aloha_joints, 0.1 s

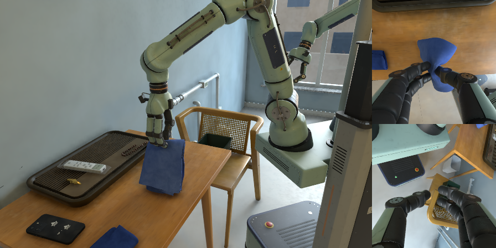R joints -37 6 -19 124 -2 64 -73, 380 -45 993, -12 49 -86, 45 80 39, 16, tips 0 -19 176, 15 19 178, -15 19 178. L joints 51 -3 -39 103 -22 70 27, 52 705 950, 0 -1 -100, 71 -70 0, 6, tips 0 13 177, 15 -16 178, -15 -16 178. Torso joints 400. Camera -782 873 1384, 87 -26 -41, -30 -95 -4
[0.886, -0.051, -0.674, 1.802, -0.376, 1.219, 0.476, 0.04, 0.000, 0.013, 0.177, 0.015, -0.016, 0.178, -0.015, -0.016, 0.178, -0.638, 0.104, -0.335, 2.173, -0.026, 1.124, -1.282, 0.10, 0.000, -0.019, 0.176, 0.015, 0.019, 0.178, -0.015, 0.019, 0.178, 0.400]

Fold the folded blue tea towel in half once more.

[0.868, -0.051, -0.650, 1.909, -0.352, 1.086, 0.573, 0.00, 0.000, 0.001, 0.172, 0.015, -0.006, 0.175, -0.015, -0.006, 0.175, -0.638, 0.104, -0.335, 2.173, -0.026, 1.123, -1.282, 0.10, 0.000, -0.019, 0.176, 0.015, 0.018, 0.178, -0.015, 0.019, 0.178, 0.400]
